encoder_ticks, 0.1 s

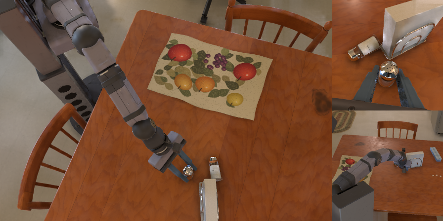R joints 82 67 52 26 28 -39, 212 -714 37, 28 -55 -79, -89 -45 0, 39. Torso joints 716. Camera 115 -861 1166, 11 33 -94, 90 -44 -5
2985,2807,2638,2349,2361,1602,39,716

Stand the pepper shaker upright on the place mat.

2985,2811,2631,2345,2364,1607,20,716
